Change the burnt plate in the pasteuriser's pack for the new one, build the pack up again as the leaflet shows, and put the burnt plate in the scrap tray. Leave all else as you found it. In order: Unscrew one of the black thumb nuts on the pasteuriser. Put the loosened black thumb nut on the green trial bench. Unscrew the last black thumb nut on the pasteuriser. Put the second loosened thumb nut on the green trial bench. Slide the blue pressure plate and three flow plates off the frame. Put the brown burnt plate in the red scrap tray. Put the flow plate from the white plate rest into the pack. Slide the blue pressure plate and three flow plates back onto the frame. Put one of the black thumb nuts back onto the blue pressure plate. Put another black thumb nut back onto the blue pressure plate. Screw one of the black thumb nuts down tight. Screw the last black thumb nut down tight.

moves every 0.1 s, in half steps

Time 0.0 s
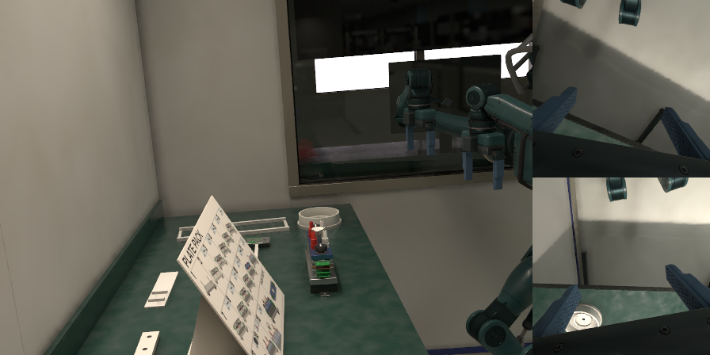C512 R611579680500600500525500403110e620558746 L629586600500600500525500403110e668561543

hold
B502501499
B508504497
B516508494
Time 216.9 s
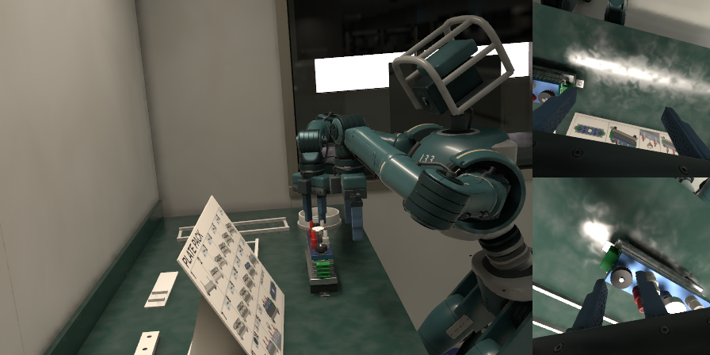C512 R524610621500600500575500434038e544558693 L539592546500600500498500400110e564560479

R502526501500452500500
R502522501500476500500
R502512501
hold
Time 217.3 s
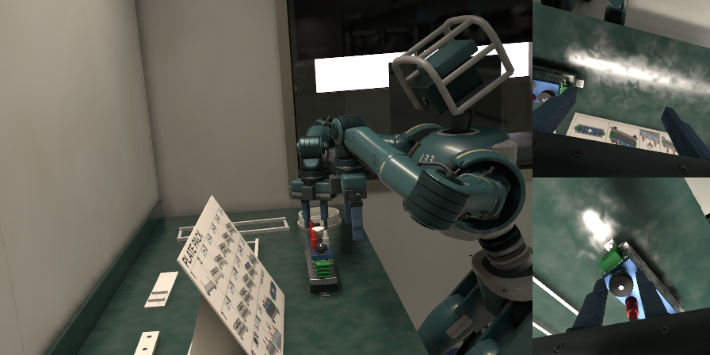C512 R524614621500600500588500453038e543561694 L539592546500600500498500400110e564560479

R500502500
hold
R500500500500500500462
hold
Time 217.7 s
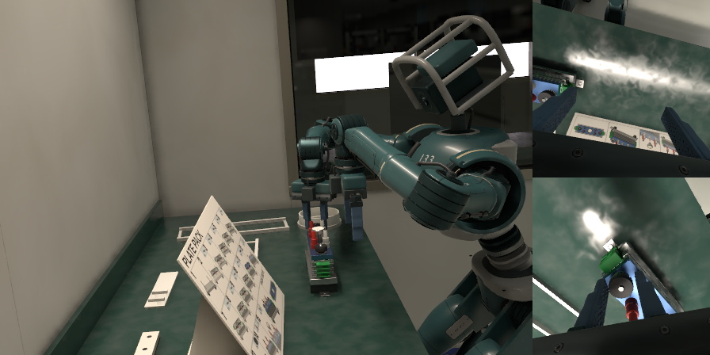C512 R524614621500600500588500453031e543562694 L539592546500600500498500400110e564560479

hold
hold
hold
hold
R500500500500510500500
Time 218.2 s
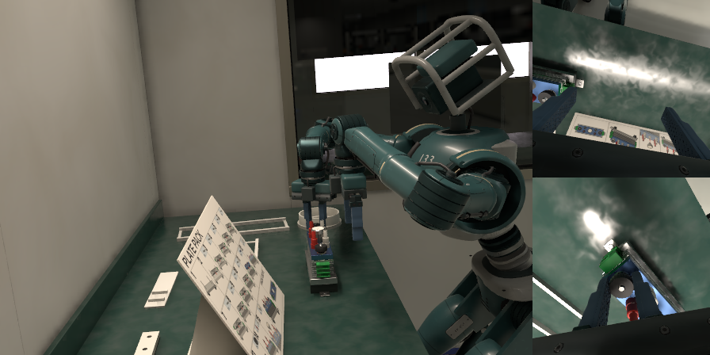C512 R524614621500600500588500452029e543561694 L539592546500600500498500400110e564560479

R500500500500524500500e503490499
R500500500500550500500
R500500500500582500500
R500500500500600500500
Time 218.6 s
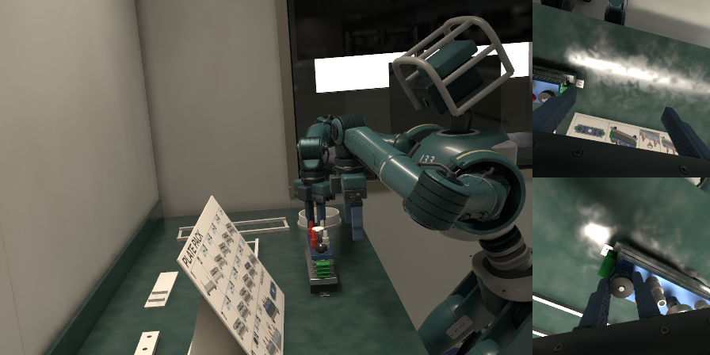C512 R524614621500600500556500417029e543560694 L539592546500600500498500400110e564560479

R500500500500606500500e503482499
R500500500500608500500
R498500499500608500500
R498500499500610500500e505484497
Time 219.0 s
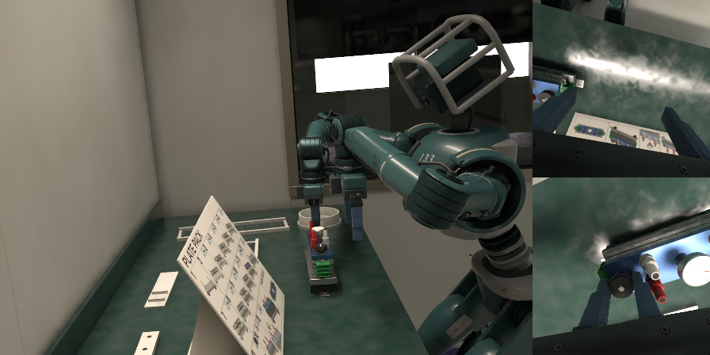C512 R525614621500600500477500403029e544556693 L539592546500600500498500400110e564560479

R497500501500610500500
R497500501500608500500
R499500502500606500500e505480497
R499500502500610500500
